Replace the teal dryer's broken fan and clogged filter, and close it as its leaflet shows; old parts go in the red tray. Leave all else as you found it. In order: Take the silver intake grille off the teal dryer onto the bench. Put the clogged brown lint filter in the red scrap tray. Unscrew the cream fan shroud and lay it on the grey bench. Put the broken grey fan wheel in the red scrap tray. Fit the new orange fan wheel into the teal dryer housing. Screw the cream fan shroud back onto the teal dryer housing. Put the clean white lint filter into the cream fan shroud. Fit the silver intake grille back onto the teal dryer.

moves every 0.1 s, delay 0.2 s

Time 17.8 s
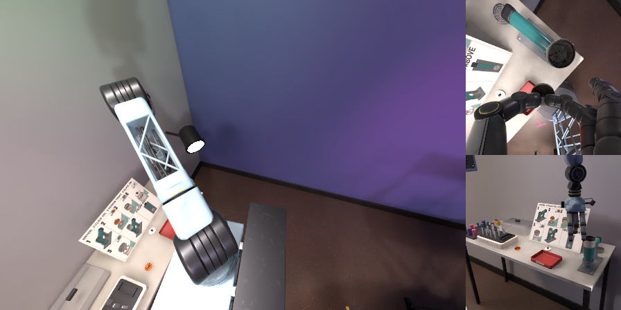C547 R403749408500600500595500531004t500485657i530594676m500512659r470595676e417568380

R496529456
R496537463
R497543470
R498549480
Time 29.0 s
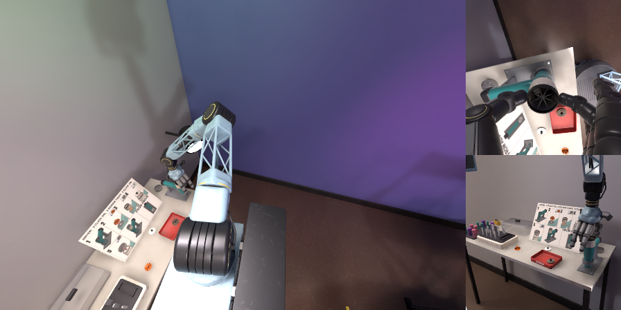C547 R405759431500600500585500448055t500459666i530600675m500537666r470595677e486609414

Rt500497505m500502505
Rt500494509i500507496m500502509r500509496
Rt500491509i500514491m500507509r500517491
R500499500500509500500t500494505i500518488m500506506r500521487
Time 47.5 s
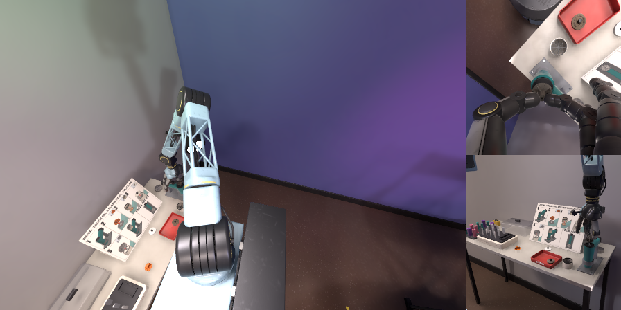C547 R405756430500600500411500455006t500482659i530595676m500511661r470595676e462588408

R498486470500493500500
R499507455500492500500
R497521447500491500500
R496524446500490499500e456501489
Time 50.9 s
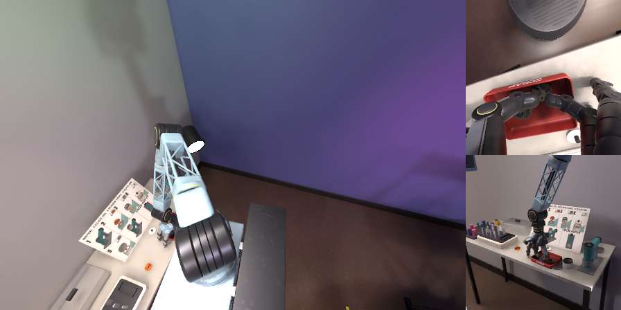C547 R402800361500600500439500421009t500481658i530595676m500513660r470595676e429626403

Rt500495500i500517490m500507500r500520488
Rt500500499i500516489m500503500r500516489
Ri500514489r500514489
Ri500511491r500510492
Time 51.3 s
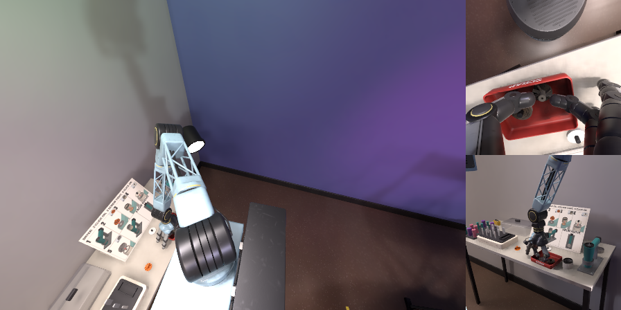C547 R402800361500600500439500421026t500473659i530609669m500522660r470609669e429626403

R500493500i500507494r500507495
R500479500i500504497r500504497
R496471493500505500500
R489474479500514500500
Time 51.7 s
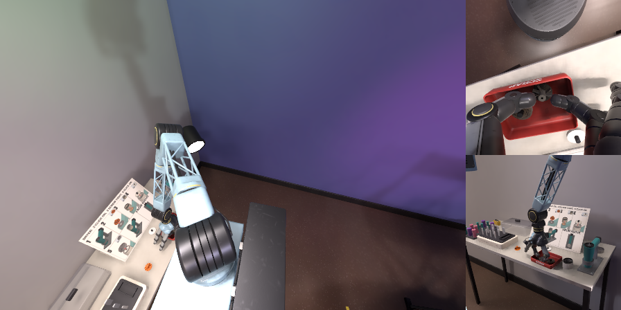C547 R402799361500600500439500421025t500475657i530622658m500523660r470623658e429625403

R482482466500522500500r500501499
R478488460500526500500
R478492458499527500500r500503497
R478494458500527500500m500499500
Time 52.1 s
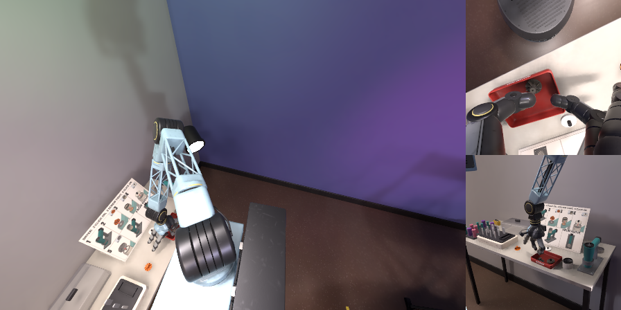C547 R398789354499600500426500432024t500475657i530625657m500523660r470623659e431620404

R477494458500527500500
R477494458500527500500
R478494458500527500500e493532494
R478495458500527500500
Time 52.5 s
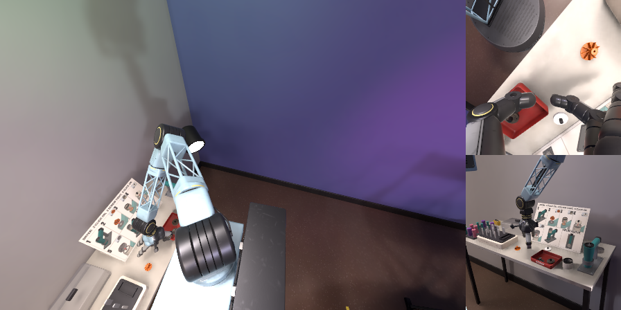C547 R389786337500600500406500465024t500475657i530625657m500522660r470622659e429630403

R477497458500527501500
R476499458500527501500e487537486
R480504464500523500500
R486510475500516500500
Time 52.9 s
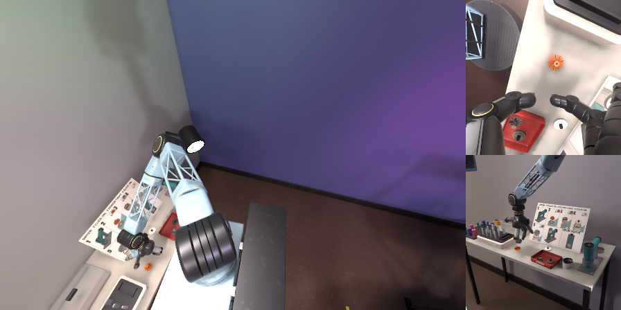C547 R380784321500600500400500503024t500475657i530625657m500522660r470622659e425643399

R492512487500508501500
R496508493499503501500
R498503498
R499501499
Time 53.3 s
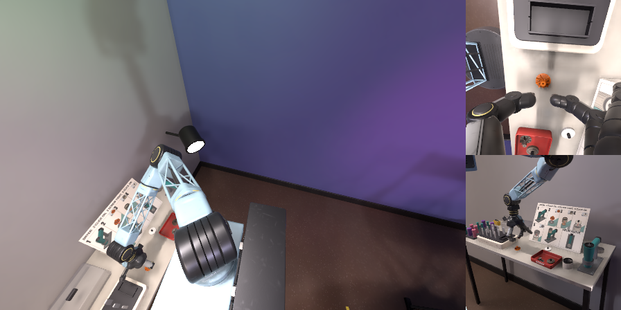C547 R374787310501600500404501528024t500475657i530625657m500522660r470622659e421654394

hold
hold
hold
R501511501
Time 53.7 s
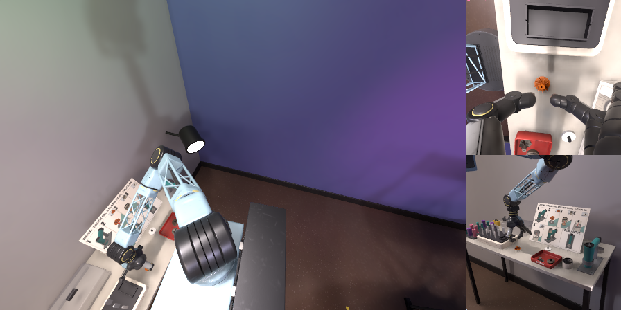C547 R373788309500600500404500528024t500475657i530625657m500522660r470622659e421655394

R501522501e501515496
R501528501
R500525501e493510492
R500520500e487501491
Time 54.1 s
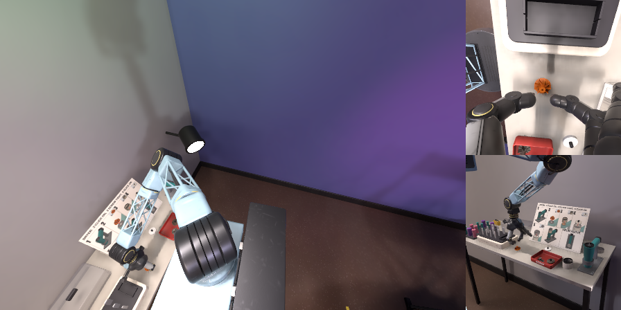C547 R373793309500600500404500528024t500475657i530625657m500522660r470622659e421658393

R500515500t500501501m500498500r500502498e486497492
R500508500t500505501m500495500
R501504501m500495500
Rt500505500m500495500r500503497
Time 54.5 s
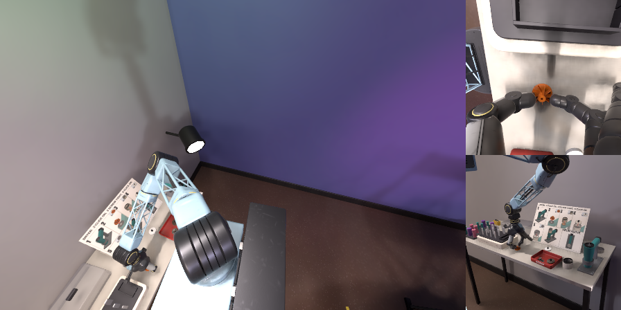C547 R373801309500600500404500528023t500475658i530625657m500521660r470622660e417660390

Rt500504500m500495500
Rt500504500m500495500
Rm500495500
Rt500501499m500496498
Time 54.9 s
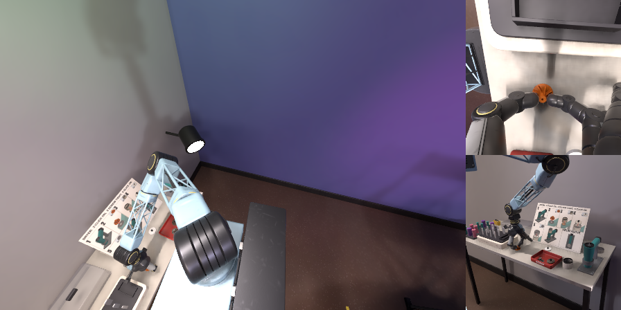C547 R374801309500600500404500528012t500480658i530625657m500515660r470621660e416660390

Rt500506496i500494505m500489493r500501499
Rt500510493i500493506m500482488r500497503
Rt500512492i500493506m500480487r500493505
Rt500513493i500492506m500480488r500492506
R500496500t500512494i500492506r500492506
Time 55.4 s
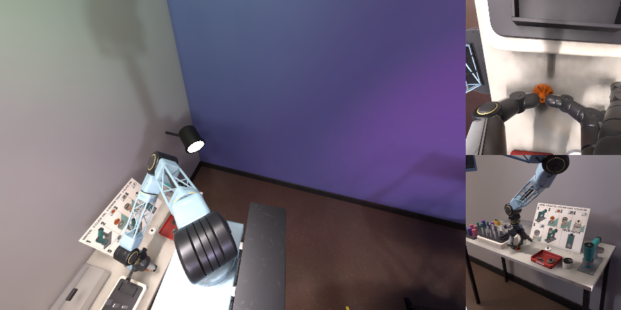C547 R374802309500600500404500528007t500482657i530621660m500513659r470619662e416660390

R500491500i500492506r500492505
R500483500i500492505r500493505
R500476500i500492505r500496502
R500478500i500492505r500496502
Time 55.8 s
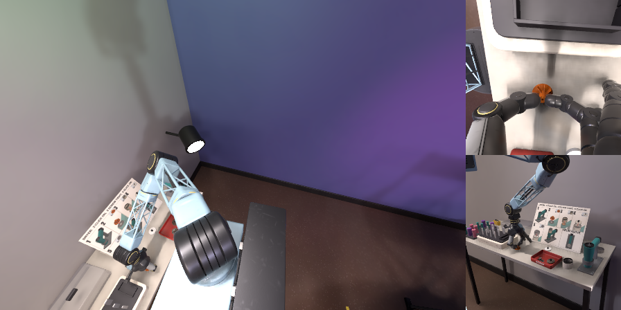C547 R374800309500600500404500528006t500483657i530612667m500512659r470610669e416659390

R500488500i500492505r500499501
Rr500496502
hold
Ri500499500r500502499
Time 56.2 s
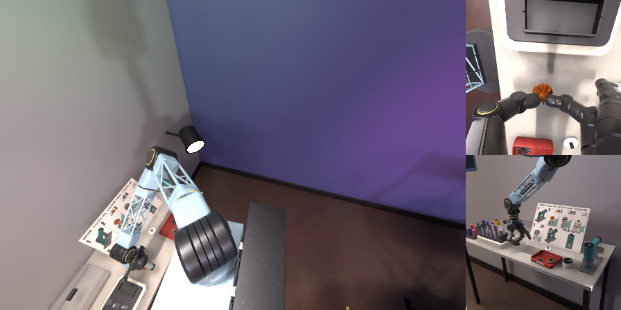C547 R373792309500600500404500528006t500483657i530603673m500512659r470605672e416653392

R501499501
R503491511e509492508
R506483524i500498501m500480488e518481516
R509477538e525469522
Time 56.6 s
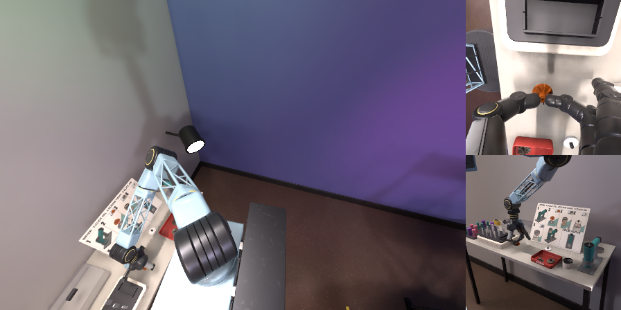C547 R374792309500600500404500528006t500483657i530599675m500512659r470602674e416653392

R512477546e528465522
R513479551e533464523
R513481553e534464521
R514481553e534465518
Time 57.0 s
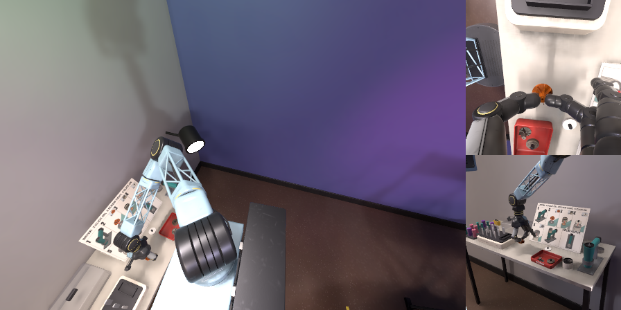C547 R377785322500600500404500528006t500483657i530597676m500512659r470606672e425643399

R513481553e532464515
R514482553
R514482553e533467511
R514482553e533470509
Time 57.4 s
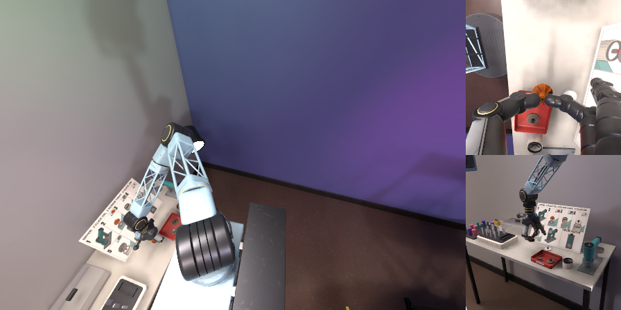C547 R382777344500600500404500528006t500483657i530597676m500512659r470606672e439628407

R513482552e531471507
R513483552e529472505
R514482552e527472503
R515483552e529475503
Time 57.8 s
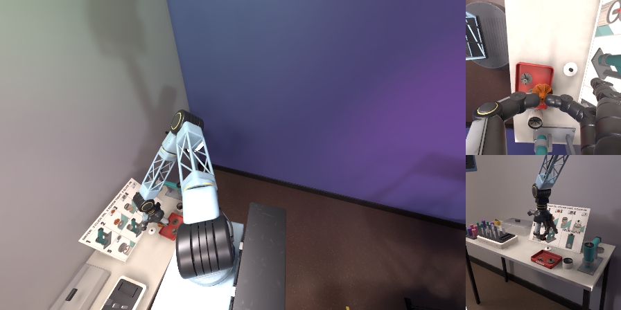C547 R388769365500600499404500528006t500483657i530597676m500512659r470606672e452615411

R514482552e529477502
R514482553e528481501
R514483553e529485501
R514483553e530489501
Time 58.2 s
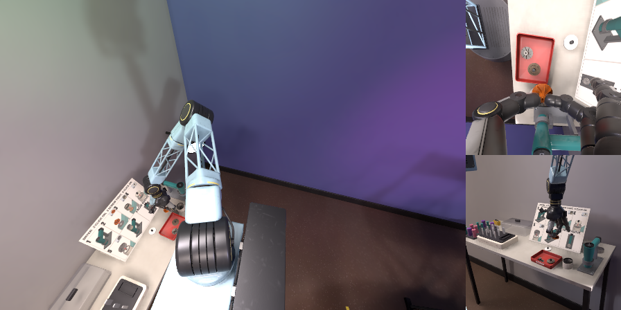C547 R393763386500600499404500528006t500483657i530597676m500512659r470606672e464605412

R514483553e527490500
R514485554e525494500
R513489554501501500500e524500501
R512498551e520508502
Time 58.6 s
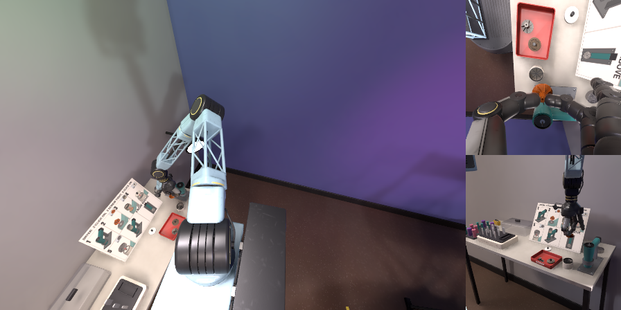C547 R399755408500600499404500528006t500483657i530597676m500512659r470606672e476599413

R511506545e514515503
R507513528
R502515511
R500513500
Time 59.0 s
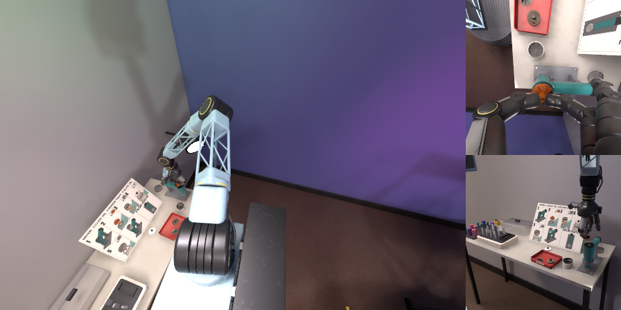C547 R404754428500600500404500528006t500483657i530597676m500512659r470606672e484602413

R500507499
hold
hold
hold
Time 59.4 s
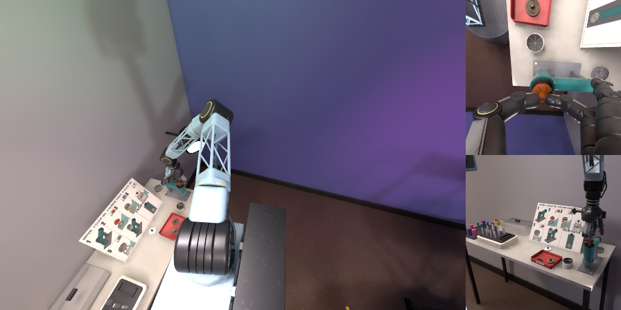C547 R405759431500600500404500529006t500483657i530597676m500512659r470606672e484606414

R499501500
R500503500
R500505499
R500507499
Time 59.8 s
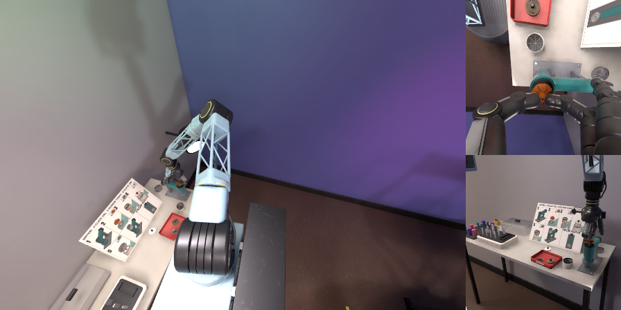C547 R404759431500600500404500529006t500483657i530597676m500512659r470606672e483606414

R500507499
R500508500
R500508500e500509501
R500509500
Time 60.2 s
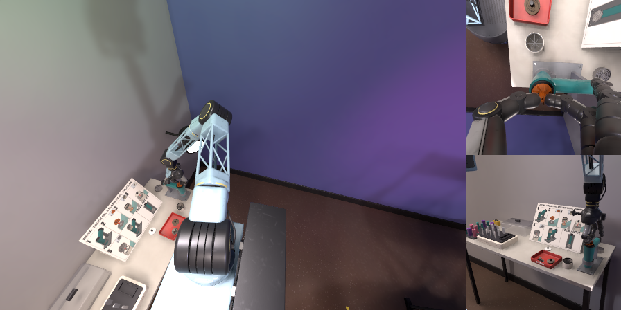C547 R404762431500600500404500529006t500483657i530597676m500512659r470606672e482608414

R500506500
hold
hold
R500502500t500509496i500498500m500484491r500501499
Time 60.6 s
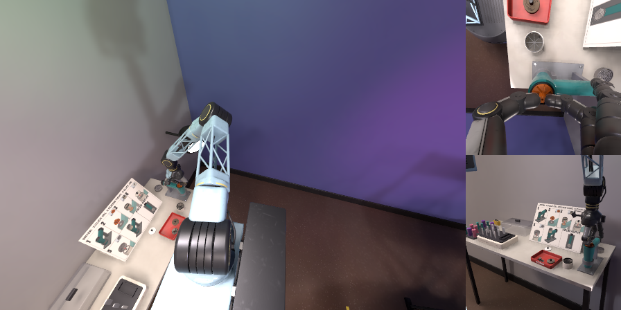C547 R404763431500600500404500529006t500483657i530597676m500512659r470606672e482610415

R500499500t500506497m500488494
R500498500t500504499m500491496
R500496500t500503499i500499500m500493497
R500496500t500502499m500495497
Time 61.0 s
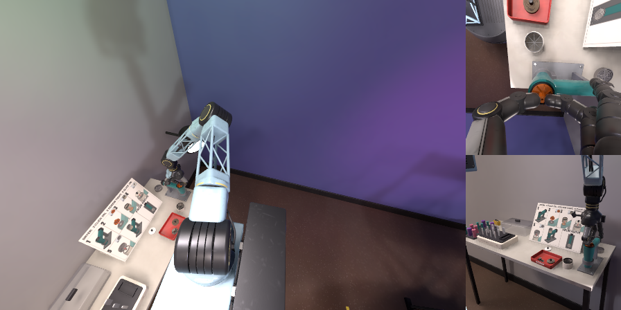C547 R404763431500600500404500529006t500483657i530595676m500512659r470604673e482610414

R500497500t500502499i500501500m500496498r500506496
R500498500i500505498m500497498r500508495
Rt500501499i500508497m500498499r500510494
Ri500509496r500510493
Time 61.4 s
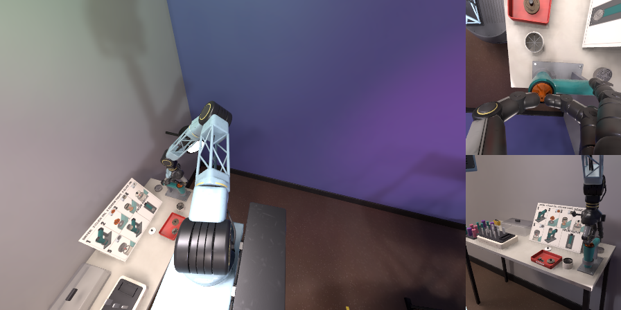C547 R404762431500600500404500529006t500482658i530594676m500512659r470602674e482609414

Ri500509495r500508494
Rt500501500i500508495r500507495
Ri500502499m500499500r500503498
R500499499t500500501i500496503m500499500r500498501
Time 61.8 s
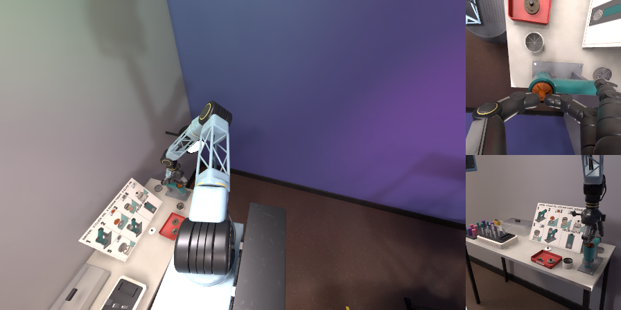C547 R404762431500600500404500529006t500482657i530604672m500512659r470610669e482609414

R500490496500499500500t500499500m500501500
R500477490500498500500r500497502e506480497
R500473476500497500500t500498500i500499500m500502500e505475496
R501483458500496500500t500495500i500510493m500507500r500508494e498477496
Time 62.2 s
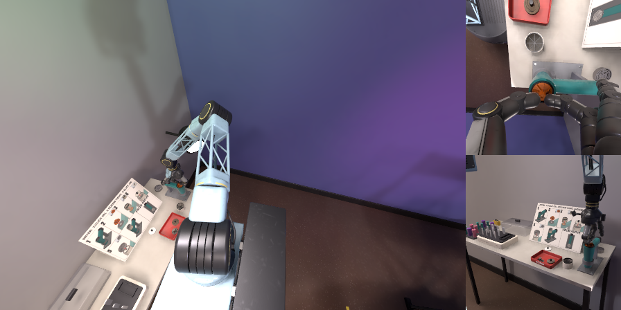C547 R404761430500600500404500528007t500482658i530604672m500512660r470610669e483607414

R500502448500494500500t500492500i500513492m500510500r500511491e489489498
R499521448500494500500t500489500i500516489m500512500r500511491e484506501
R500538458499494499500t500488501i500513490m500513500r500509493e482524504
R501550471499495500500t500487502i500509492m500513500r500506495e481536505
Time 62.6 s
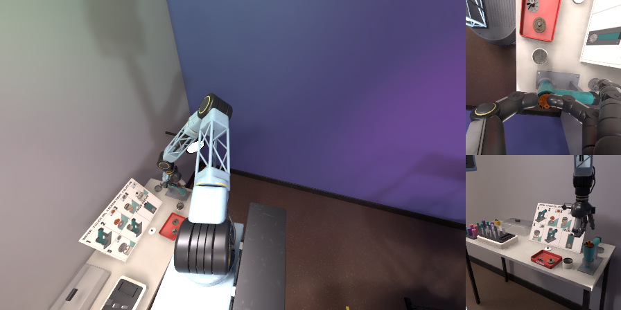C547 R404755417499600501403499523016t500478658i530610668m500517660r470614665e482599413

R501551485500495500500t500487506i500506495m500512504e483539504
R500543493t500487511m500512510e490534503
R500528498500498500500t500488515i500502498m500510513r500503497
R501515500t500488513m500507513
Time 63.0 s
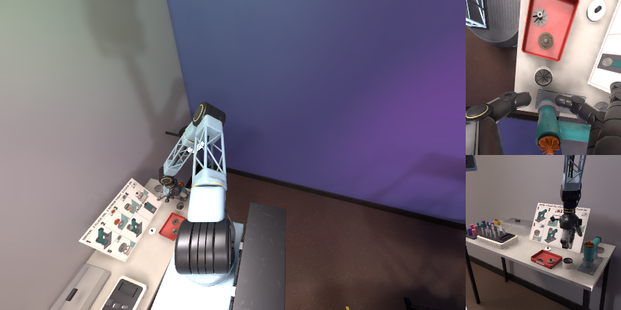C547 R405772404500600500401500515044t500465660i530623659m500532660r470623659e475611414

R500507500t500493508m500506509
Ri500504496m500505506
Rt500500501i500505496
hold
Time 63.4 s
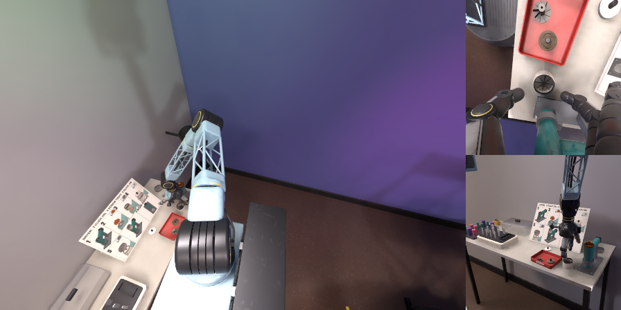C547 R405781403500600500401500513071t500450675i530621660m500544676r470622660e473618415

hold
Ri500501499
R500501499
R500511500
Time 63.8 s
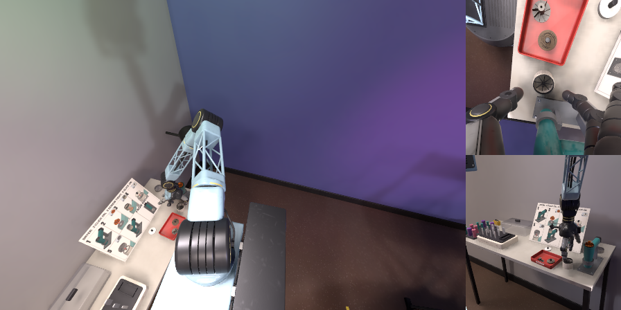C547 R405781403500600500401500513075t500449677i530625657m500548679r470622659e472618415

R499523500
R499532500
R500533500e496531499
R501527500e500527500
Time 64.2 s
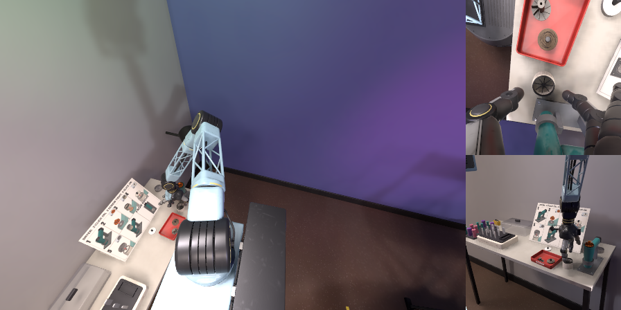C547 R404785403500600500401500513074t500450676i530625657m500548679r470622659e471621415

R500519500t500501500m500499500r500503498
R500512500t500504495m500495494
R499504500t500508490m500492489
Rt500510485m500490485
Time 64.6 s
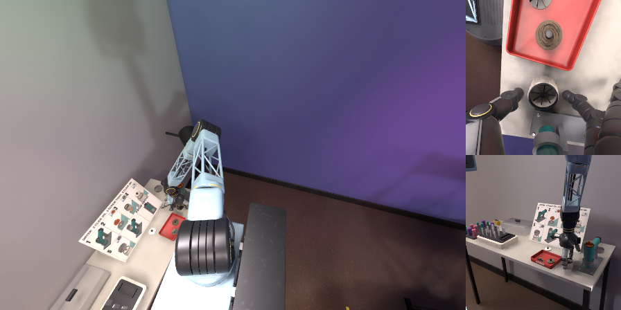C547 R404796403500600500401500514074t500450676i530625657m500548679r470623659e469631414

Rt500511485m500490486
Rt500510490m500490492
Rt500509499i500498502m500495501r500499501
Rt500506506i500495505m500485500r500494505
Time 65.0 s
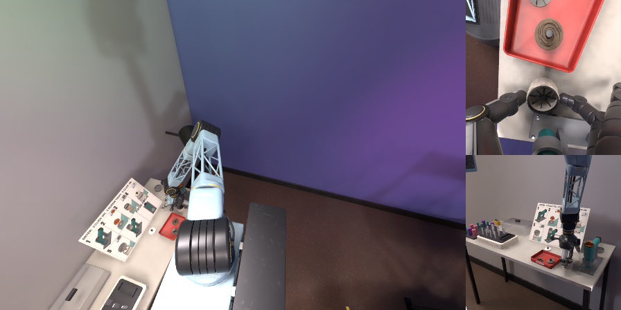C547 R404797403500600500401500513054t500460664i530625657m500537664r470624657e469632414

R500498500t500511505i500493506m500474495r500493506
R500492500t500512502i500492507m500472491r500492506
R500485500t500516495i500492506m500475487r500492506
R500477500t500519491i500492506r500492506
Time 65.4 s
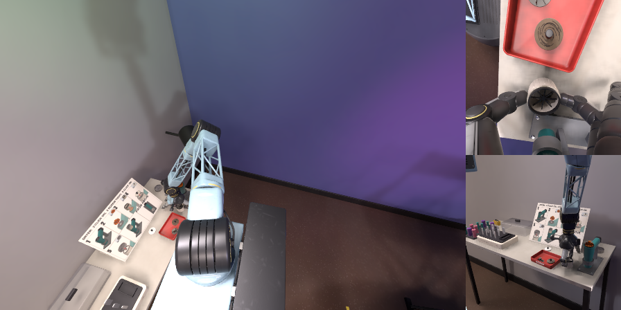C547 R404797403500600500401500513052t500461666i530621660m500536666r470620660e469632414

R500477500t500520490i500492506m500479489r500492505e506483501
R500485500i500492505m500480491r500492505e504488501
Ri500493504r500492505e502497500
R500500500t500518493i500497502r500492505
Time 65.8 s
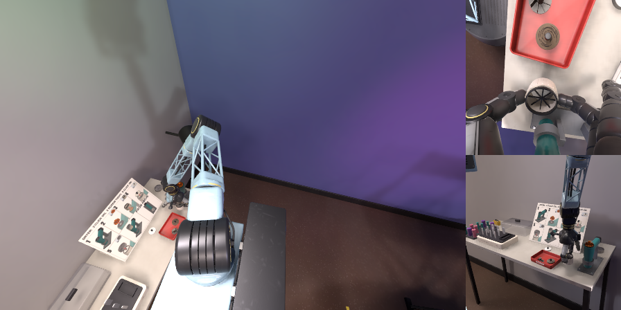C547 R404789404500600501401500513051t500460667i530612667m500533663r470611667e470625415

Ri500495503r500492505
R500499500500499500500t500516494i500495503r500492504
R500489500500489500500t500517494i500497501r500494503
R500476500500476500500i500498501r500496502e497474499
